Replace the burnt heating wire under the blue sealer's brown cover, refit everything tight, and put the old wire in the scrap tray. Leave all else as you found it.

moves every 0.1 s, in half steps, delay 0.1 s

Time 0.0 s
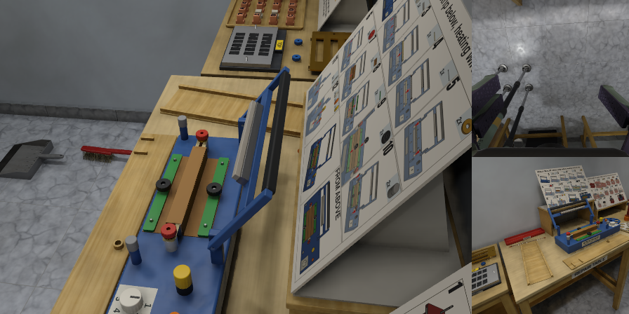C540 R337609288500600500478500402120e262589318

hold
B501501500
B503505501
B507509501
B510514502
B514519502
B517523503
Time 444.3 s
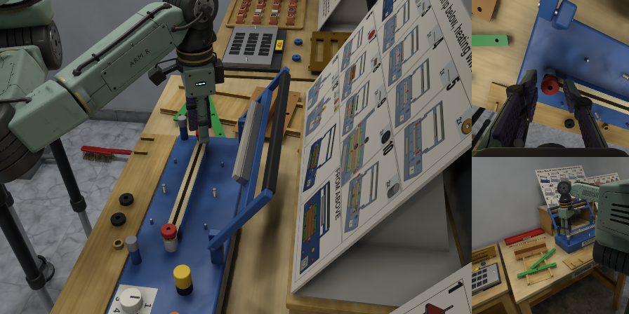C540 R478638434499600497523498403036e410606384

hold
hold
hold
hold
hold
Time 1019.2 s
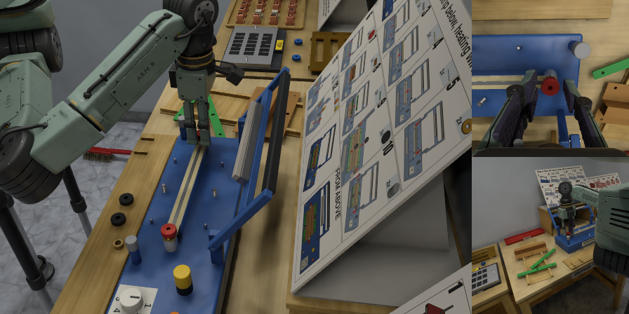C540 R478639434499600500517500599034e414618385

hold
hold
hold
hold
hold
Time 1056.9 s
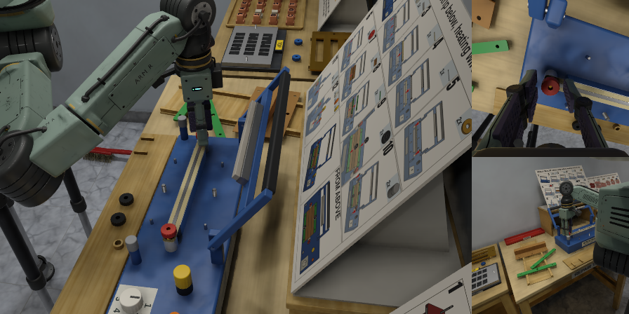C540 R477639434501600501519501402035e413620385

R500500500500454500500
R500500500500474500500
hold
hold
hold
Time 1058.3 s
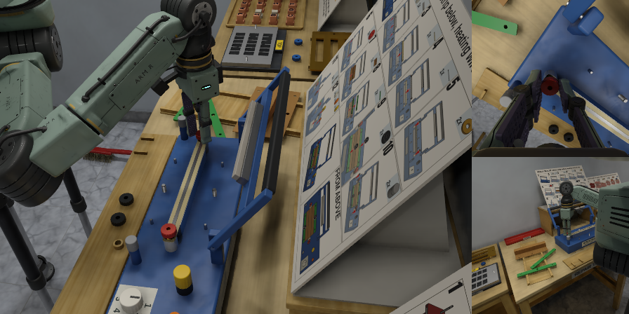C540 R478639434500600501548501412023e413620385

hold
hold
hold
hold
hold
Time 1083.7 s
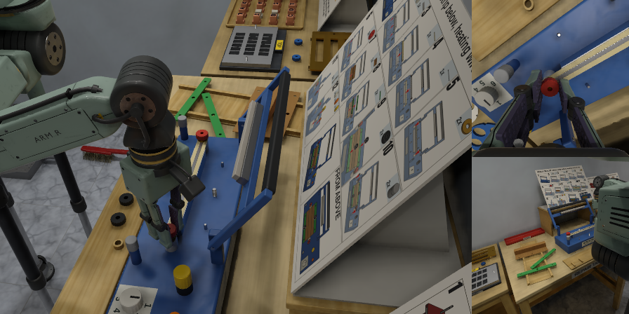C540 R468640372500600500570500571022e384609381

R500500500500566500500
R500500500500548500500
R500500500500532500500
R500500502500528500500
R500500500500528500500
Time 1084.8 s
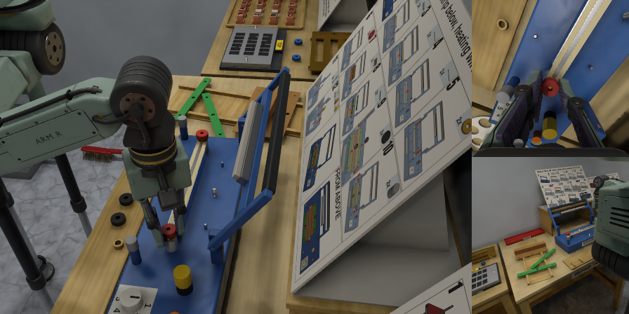C540 R468640372500600500594500534022e384611381

R500500500500500500514
hold
hold
hold
hold
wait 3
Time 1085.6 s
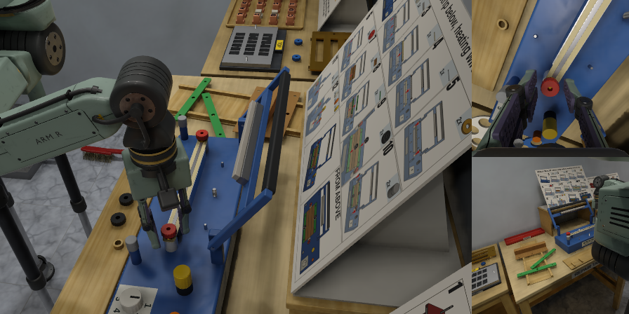C540 R468640372500600500594500534036e384611381

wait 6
R500500500500498500500
hold
R500500500500498500500
hold
hold
hold
hold
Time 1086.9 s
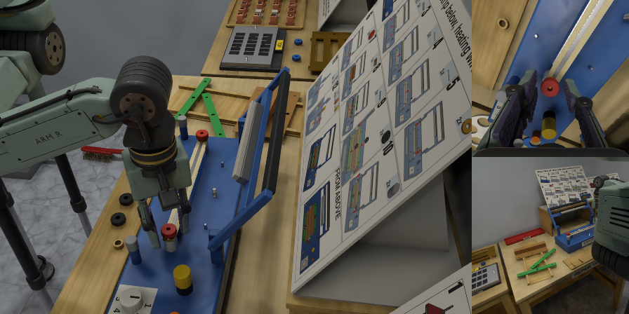C540 R468640372500600500594500535036e384611381

hold
hold
hold
R498500500500500500464
hold
R500500500
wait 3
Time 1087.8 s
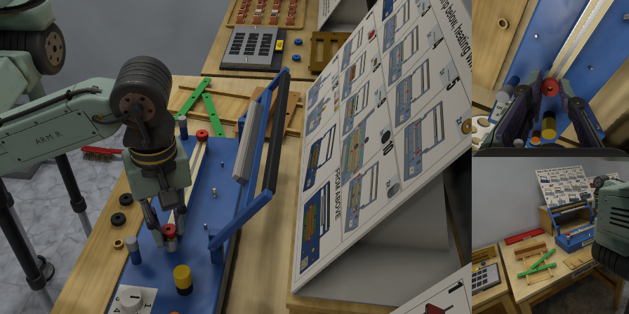C540 R468640372500600500594500535023e384611381

hold
hold
hold
hold
hold
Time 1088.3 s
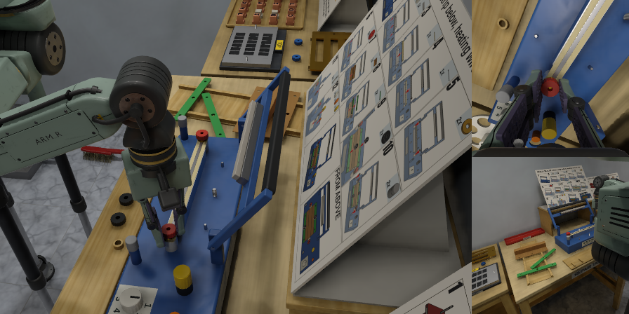C540 R468640372500600500594500535022e384611381

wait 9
R500500500
hold
hold
R500500500500502500500
R500500498500510500500
R500500498500520500500
R500500498500522500500
R500500500500516500500
R500500500500512500500
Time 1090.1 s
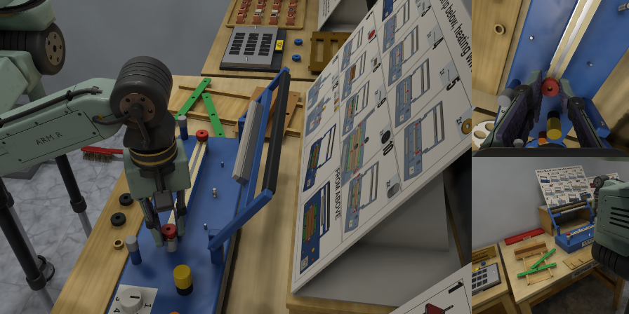C540 R468640372500600500597500524022e384611381

R500500500500510500500
R500500500500508500500
R500500500500508500500
R500500500500510500500
R500500500500510500500
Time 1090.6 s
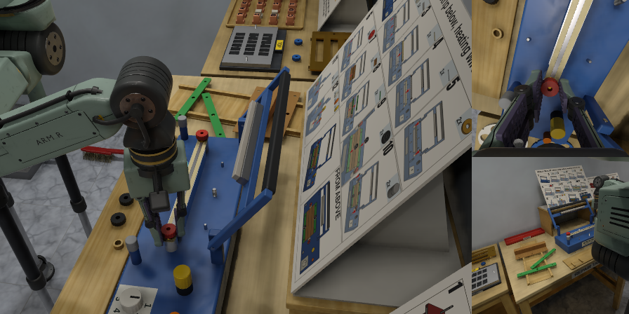C540 R468640372500600500598500517022e384611381

R500500500500510500500
R500500500500498500500
hold
hold
hold
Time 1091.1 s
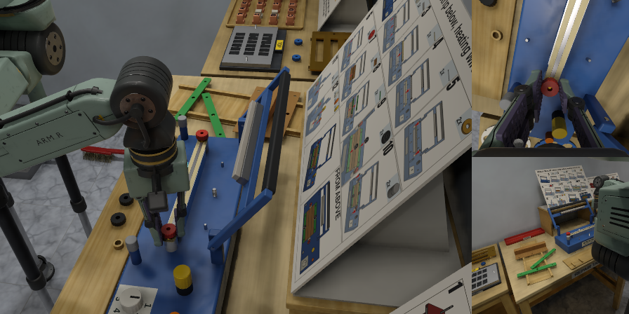C540 R468640372500600500599500515022e385612381

hold
R500500500500500500515
R500500500500500500514
hold
hold
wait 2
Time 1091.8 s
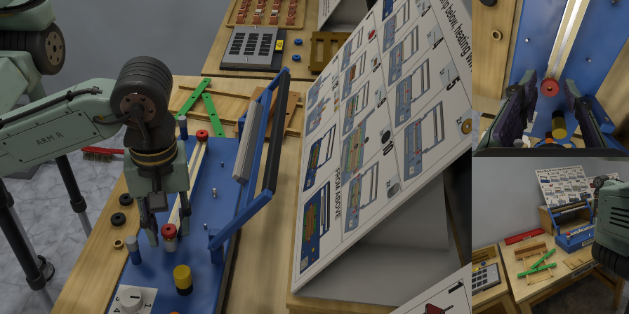C540 R468640372500600500599500515036e385612381

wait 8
R500500500500494500500
R500500500500482500500
R500500500500470500500
R500500500500472500500
R500500500500484500500
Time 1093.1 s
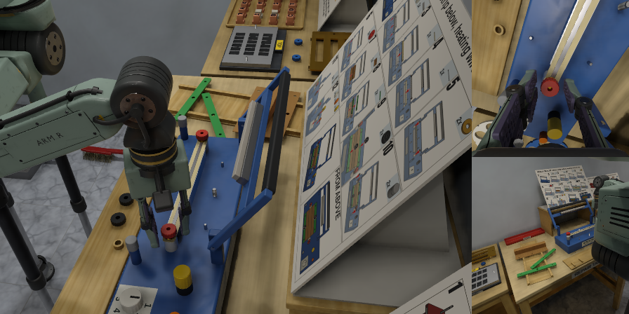C540 R468640372500600500596500527036e385612381

hold
hold
R498500500
hold
hold
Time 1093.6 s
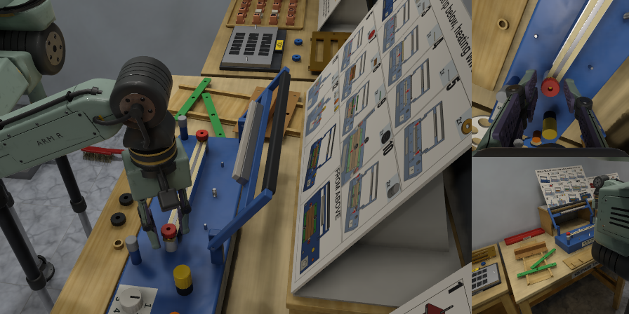C540 R468640372500600500594500534036e385612381

hold
R500500500500500500464
hold
hold
hold
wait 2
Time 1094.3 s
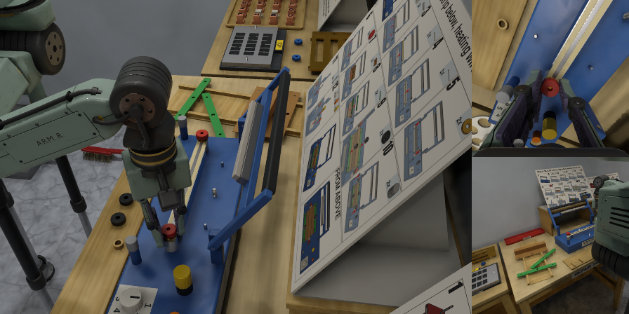C540 R468640372500600500594500534023e385612381

hold
hold
R500500500
hold
hold
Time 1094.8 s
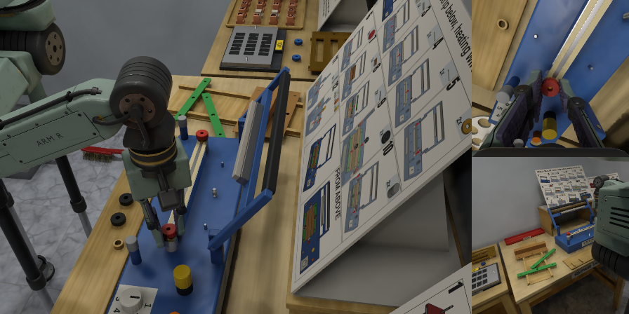C540 R468640372500600500594500534022e385612381

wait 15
R500500500500504500500
R500500500500512500500
R500500500500520500500
R500500498500520500500
R500500498500516500500
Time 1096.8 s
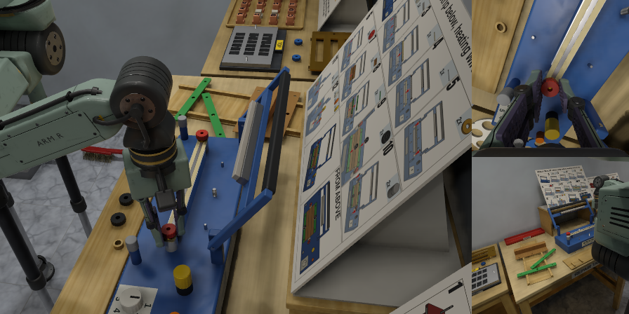C540 R468640372500600500596500527022e385612381

R500500500500512500500
R500500500500510500500
R500500500500508500500
R500500500500508500500
R500500500500510500500
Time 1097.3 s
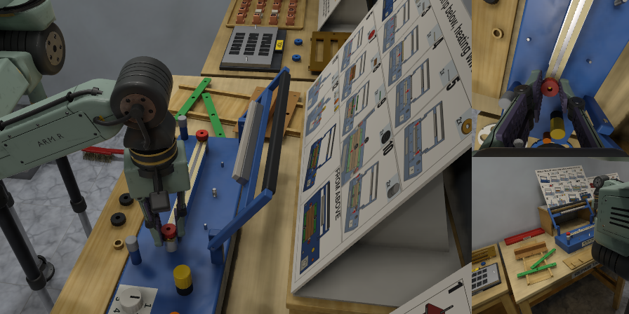C540 R468640372500600500598500518022e385613381

R500500500500510500500
R500500500500510500500
R500500500500498500500
hold
hold
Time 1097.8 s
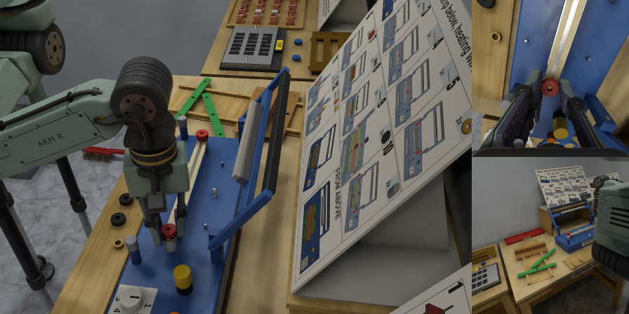C540 R468640372500600500599500513022e385613381

hold
hold
R500500500500500500515
R500500500500500500514
hold
hold
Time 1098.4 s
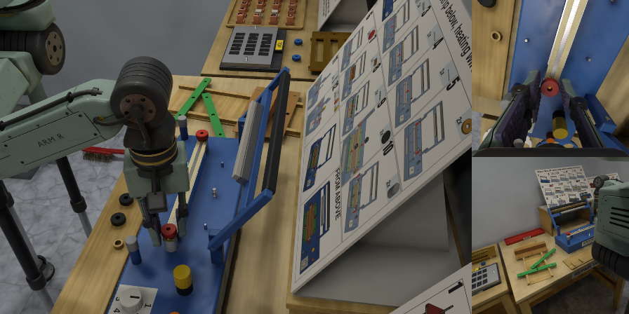C540 R468640372500600500599500513030e385613381

hold
hold
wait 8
R500500500500494500500
R500500500500482500500
R500500500500470500500
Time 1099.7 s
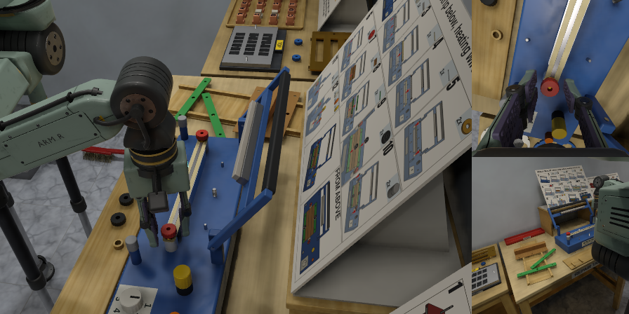C540 R468640372500600500598500518036e385613381

R500500500500472500500
R498500500500484500500
hold
hold
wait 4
R500500500500500500464
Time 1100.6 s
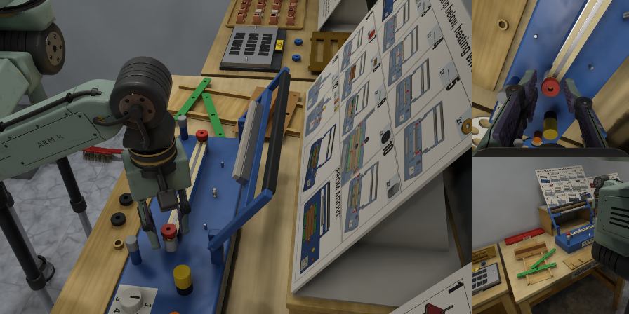C540 R468640372500600500594500533036e385613381

hold
hold
hold
hold
hold
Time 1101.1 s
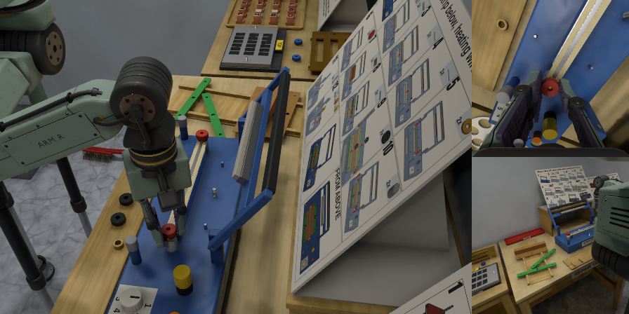C540 R468640372500600500594500533023e385613381

hold
hold
R500500500
hold
hold
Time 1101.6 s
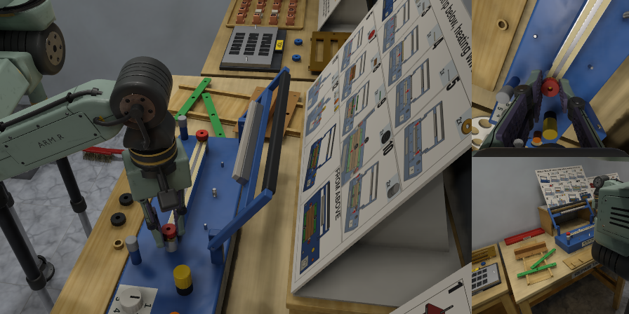C540 R468640372500600500594500533022e385613381

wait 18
R500500500500504500500
R500500500500512500500
R500500500500520500500
R500500500500520500500
R500500500500516500500
R500500500500512500500
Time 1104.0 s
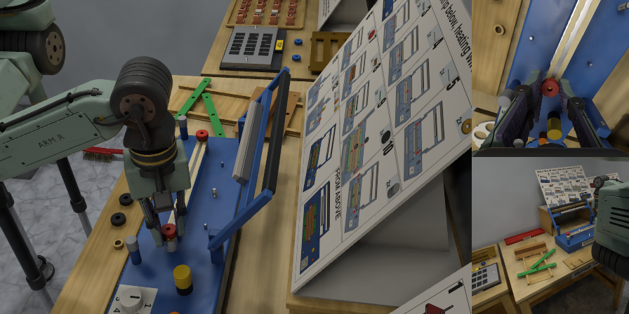C540 R468640372500600500597500523022e385614381

R500500500500510500500
R498500500500508500500
R498500500500508500500
R500500500500510500500
R500500500500510500500
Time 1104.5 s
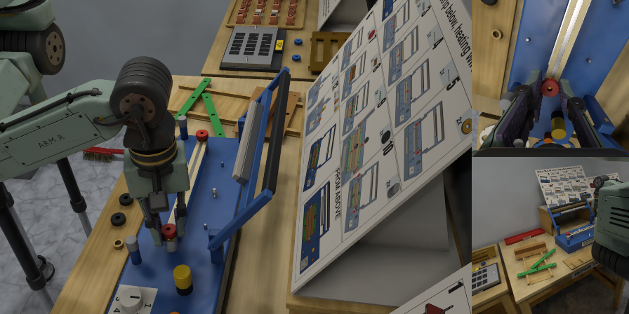C540 R468640372500600500599500516022e385614381

R500500500500508500500
R500500500500498500500
hold
hold
hold
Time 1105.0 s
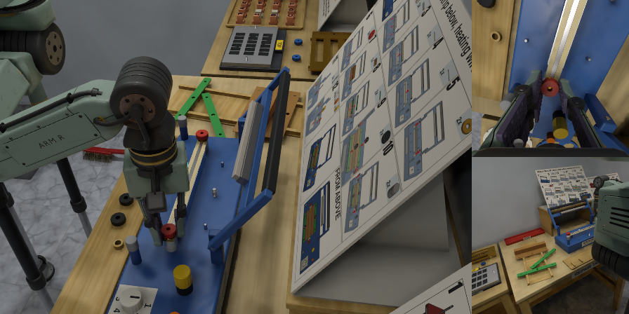C540 R468640372500600500599500513022e385614381

hold
R500500500500498500515
R500500500500498500514
hold
hold
hold
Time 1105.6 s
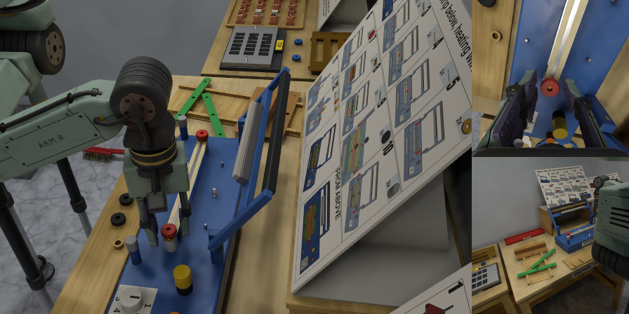C540 R468640372500600500599500514036e385614381

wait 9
R498482500500500500505
R498462502e489448502
R501452506e489424504
R504452511e492428507
R506468528e492436508
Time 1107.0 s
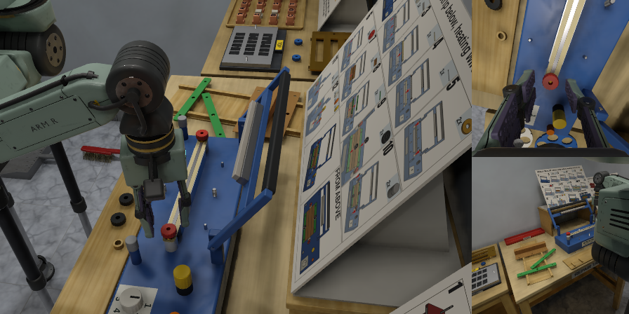C540 R468634373500600500599500514041e384605382

R508484547500502500500e490438510
R509492559500506500500e489434514
R509496563500508500500e490438516
R508500567502508500500e497458512
R509498572502510498500
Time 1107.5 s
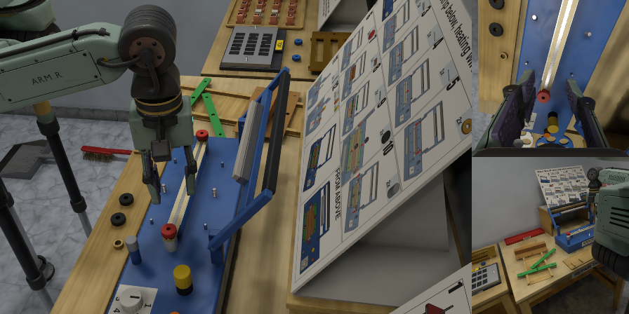C540 R470629385500600499599500510041e382587385

R510498574500510498500e511486505
R510498576500510500500
R509500580502510500500
R508502584502512500500
R510500586502512500500
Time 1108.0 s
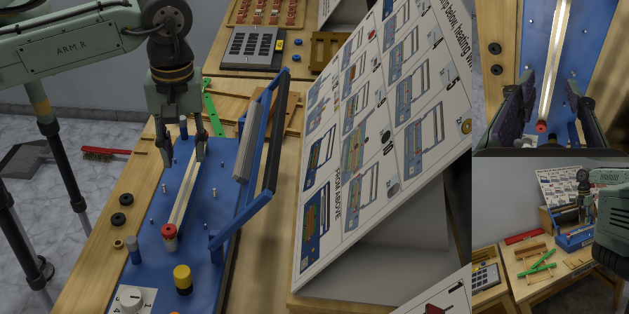C540 R473628406500600500600500501041e386582386

R511498590500512500500
R512500587500512500500
R512502587502512500500e543478511
R513502589502512500500e554492508
R515500589500512500500e564506506
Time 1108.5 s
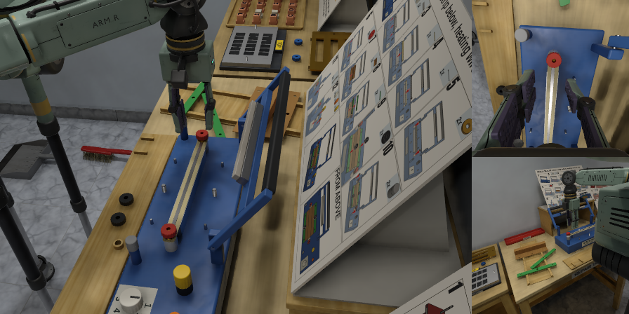C540 R476629430500600500599500489041e396578388

R514498585502512500500
R514496587502512500500e566500517
R514496587500512500500e572508518
R514500587500512500500
R512504587502510500500e572500528
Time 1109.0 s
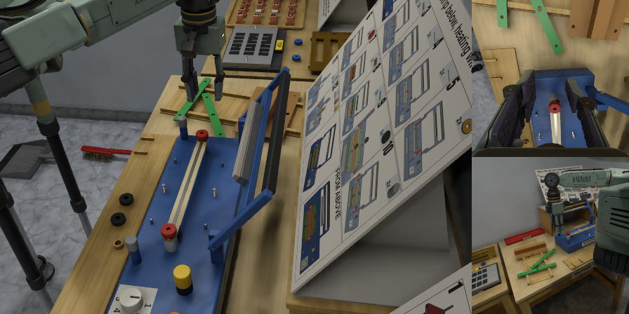C540 R480628455500600499597500477041e415578393

R514504587502510498500e577510531
R526506579500508498500
R540508568500504500500
R556510551502502500500
R568512533e553504538
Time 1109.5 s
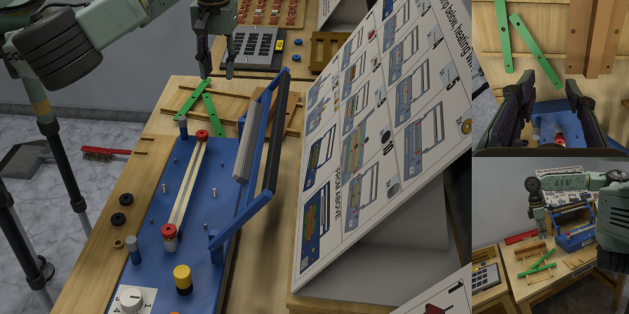C540 R486629477500600499595500470041e436578403

R571510522
R570510515
R567512511
R564518506e531510527
R549532503
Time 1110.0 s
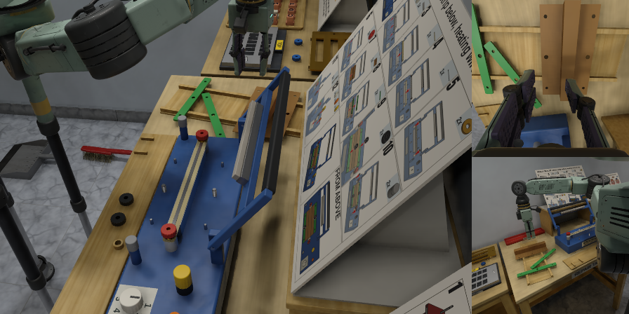C540 R505633483499600500595501469041e449581413

R533544501
R517550498
R505548497
R500546498e501516494
R500542498
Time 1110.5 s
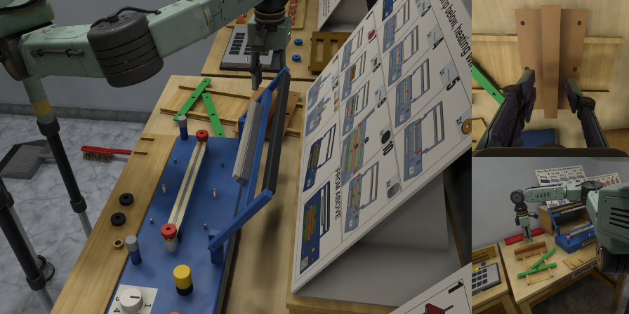C540 R512644484499600500595501469041e454587415

R500526500
hold
hold
hold
R500502500
R500506500
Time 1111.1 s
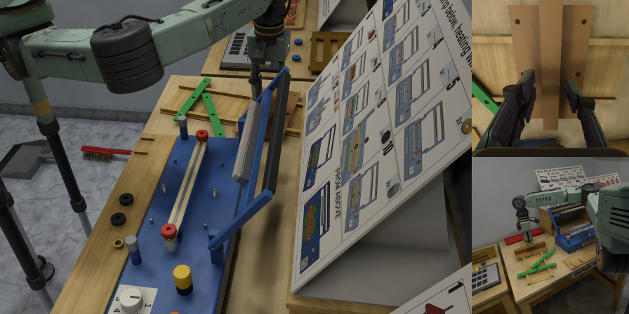C540 R512650484500600500595500469041e454589414

R500510502
R500512502
R500512502
R500512500
R502512500
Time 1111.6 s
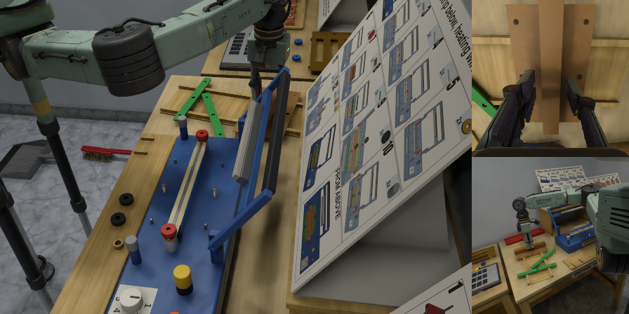C540 R512652484500600500595500469041e455590414

R502510500
R500510502
R498510502
R500510500
R500510498
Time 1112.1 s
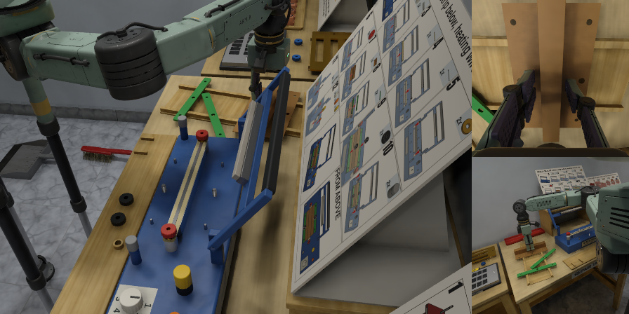C540 R512655484500600500595500469041e455592414

R500508498
hold
R500502500
hold
hold
hold
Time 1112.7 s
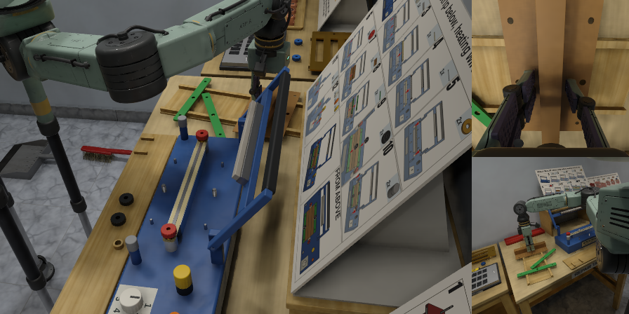C540 R513657484500600500595500469041e455593414

R500500500500500500479
hold
hold
hold
hold
hold
